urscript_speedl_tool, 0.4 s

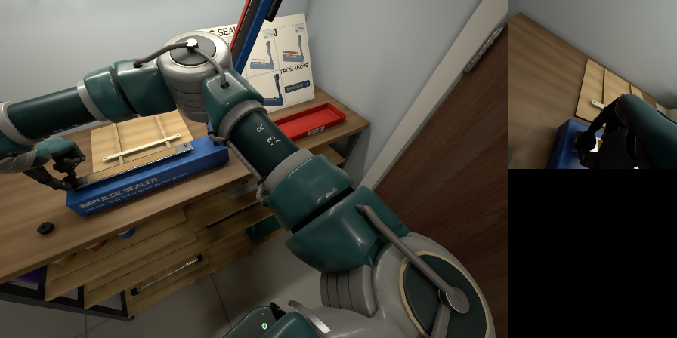R -418 371 282, 0 100 0, -26 0 97, 11, tips 16 29 124, 16 66 126, 6 43 73, -10 40 65, -21 39 58. Base. Camera 471, 0 76 64, 100 0 0

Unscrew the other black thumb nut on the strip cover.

speedl(in_tool([-0.001, 0.003, 0.001, 0.00, 0.01, -2.00]), a=5)
rq_move(255)
set_thumb([-0.001, 0.006, -0.003])
set_index([0.001, -0.009, -0.004])
set_middle([0.000, 0.000, -0.007])
set_ring([0.001, 0.000, -0.007])
set_little([0.001, 0.000, -0.006])
set_base([0.000, 0.000, 0.000])
